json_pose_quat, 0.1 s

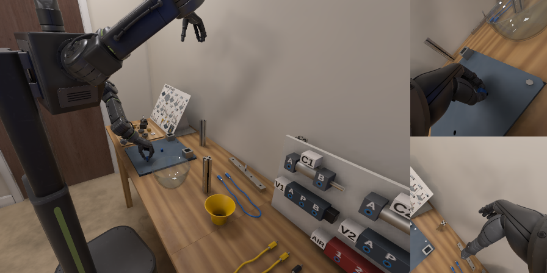R 517 -142 582, 0 0 -100, 100 0 0, 81, tips 13 -10 103, 18 89 104, 3 89 105, -11 90 102, -24 88 86. L 305 -27 32, 0 -4 -100, -88 48 -2, 6, tips 12 -30 104, 20 -47 106, 5 -49 105, -8 -35 47, -18 -35 43. Base. Camera -139 -853 590, 65 62 -44, 69 -72 2
{"right": {"position": [0.517, -0.142, 0.582], "rotation": [0.001, -0.708, -0.707, 0.001], "gripper": 0.081, "thumb": [0.013, -0.010, 0.103], "index": [0.018, 0.089, 0.104], "middle": [0.003, 0.089, 0.105], "ring": [-0.011, 0.090, 0.102], "little": [-0.024, 0.088, 0.086]}, "left": {"position": [0.305, -0.027, 0.032], "rotation": [0.013, 0.509, -0.860, 0.018], "gripper": 0.006, "thumb": [0.012, -0.030, 0.104], "index": [0.020, -0.047, 0.106], "middle": [0.005, -0.049, 0.105], "ring": [-0.008, -0.035, 0.047], "little": [-0.018, -0.035, 0.043]}, "base": [0.000, 0.000, 0.000]}

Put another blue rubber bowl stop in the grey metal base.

{"left": {"position": [0.305, -0.027, 0.024], "rotation": [0.018, 0.509, -0.860, 0.022], "gripper": 0.000, "thumb": [0.014, -0.041, 0.101], "index": [0.018, -0.041, 0.103], "middle": [0.005, -0.044, 0.103], "ring": [-0.008, -0.034, 0.047]}}
